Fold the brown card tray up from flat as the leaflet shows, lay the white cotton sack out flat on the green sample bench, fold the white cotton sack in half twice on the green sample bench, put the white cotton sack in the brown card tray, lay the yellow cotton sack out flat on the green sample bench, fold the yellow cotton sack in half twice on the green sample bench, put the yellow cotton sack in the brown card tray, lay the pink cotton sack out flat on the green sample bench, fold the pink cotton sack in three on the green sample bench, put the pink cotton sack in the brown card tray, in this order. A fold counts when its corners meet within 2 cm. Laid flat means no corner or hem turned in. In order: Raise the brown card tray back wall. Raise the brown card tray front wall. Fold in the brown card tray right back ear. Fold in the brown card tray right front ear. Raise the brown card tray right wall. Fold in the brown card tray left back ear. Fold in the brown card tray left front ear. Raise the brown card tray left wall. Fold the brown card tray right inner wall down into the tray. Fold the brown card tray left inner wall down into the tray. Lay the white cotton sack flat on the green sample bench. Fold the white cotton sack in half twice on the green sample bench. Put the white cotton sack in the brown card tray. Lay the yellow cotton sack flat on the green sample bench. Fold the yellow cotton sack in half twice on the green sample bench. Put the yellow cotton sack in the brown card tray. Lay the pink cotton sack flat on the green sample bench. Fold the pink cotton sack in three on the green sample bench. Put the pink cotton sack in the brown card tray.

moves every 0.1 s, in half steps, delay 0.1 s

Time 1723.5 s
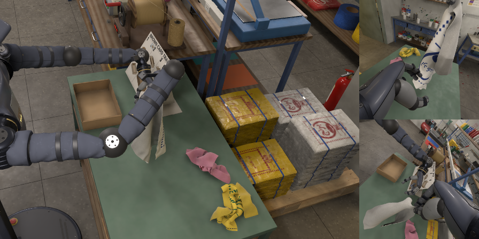C545 R503736518501600500472500596000t513538625i518549625m506544623r490543556l478542551e470722439 L488784552468571437411500546050t515486624i524421625m506421625r490460567l479461560e405751584

R469500487501484502500 L488500481500506500500
R469500487499484503500 L489500483500506500500
R471500488498486501500 L489500483500506500500
R472500489500486500500 L489500483500506500500
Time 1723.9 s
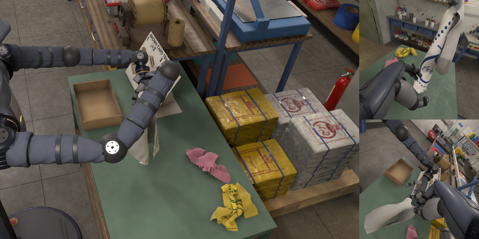C545 R496736515500600500461500592000t513538625i518549625m506544623r490543556l478542551e470724437 L485784548465571439413500550050t515486624i524421625m506421625r490460567l479461560e404753585

R470498490500486500500 L489500483500506500500
R471498488500486500500 L489498483500504500500
R474500489500488500500 L490498485500504500500
R480500492500490500500 L492500488498504501500
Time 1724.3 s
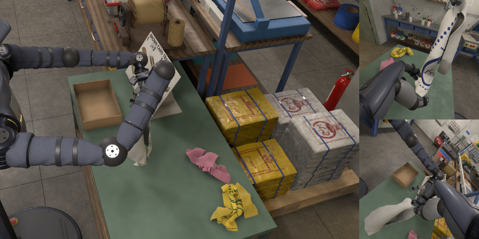C545 R490736513501600500452500588000t513538625i518549625m506544623r490543556l478542551e470726434 L483784544462571440415500553050t515486624i524421625m506421625r490460567l479461560e403754585

R484500495499492503500 L493500490498504501500
R489500497499494503500 L495500494
R492500497500496500500
L499500498
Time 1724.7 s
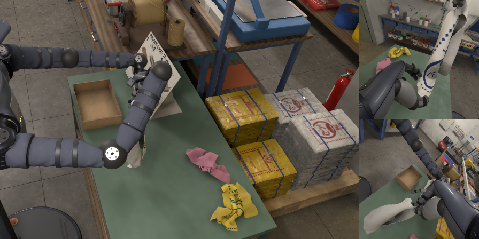C545 R486736512500600500447500585000t513538625i518549625m506544623r490543556l478542551e470727434 L481784542461570441417500555050t515486624i524421625m506421625r490460567l479461560e402755585

hold
hold
hold
hold
